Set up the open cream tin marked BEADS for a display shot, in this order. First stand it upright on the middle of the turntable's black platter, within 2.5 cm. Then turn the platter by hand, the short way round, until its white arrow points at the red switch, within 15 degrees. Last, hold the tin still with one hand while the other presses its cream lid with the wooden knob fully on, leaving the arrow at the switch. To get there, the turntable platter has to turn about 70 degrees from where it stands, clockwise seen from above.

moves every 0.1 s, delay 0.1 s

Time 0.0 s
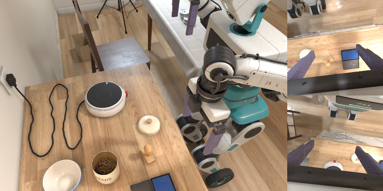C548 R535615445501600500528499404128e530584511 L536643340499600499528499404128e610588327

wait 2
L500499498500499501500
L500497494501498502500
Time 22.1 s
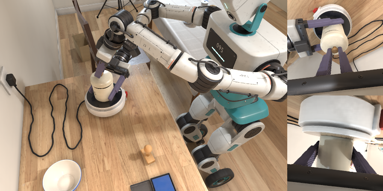C548 R451673405457532415589500455086e511643530 L453648413458590513468499405020e543616372

L500502501
L500504501
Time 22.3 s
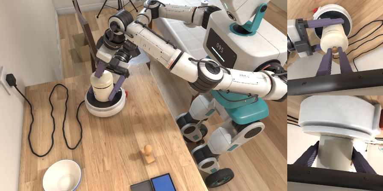C548 R451673405457532415589500455086e511643530 L453649413458590513468499405020e544615372

L499507501
L499506500
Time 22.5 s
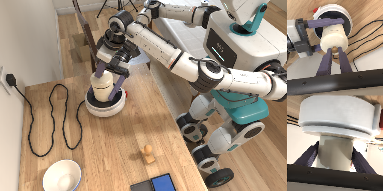C548 R451673405457532415589500455086e511643530 L453649413458590513468499405020e544615372

L500506500
L500506500
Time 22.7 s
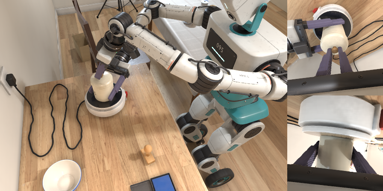C548 R451673405457532415589500455086e511643530 L453651413458590513468499405020e543616372

L500506500
L500506500
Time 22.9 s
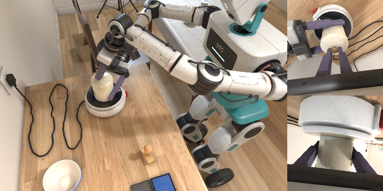C548 R451673405457532415589500455086e511643530 L453652413458590513468499405020e543617371

L500506500
L500506500
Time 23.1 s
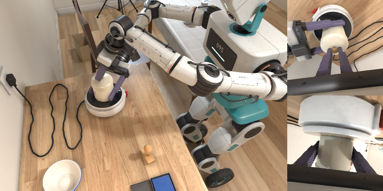C548 R451673405457532415589500455086e511643530 L453653413458590513468499405020e543617370

L500506500
L500508500
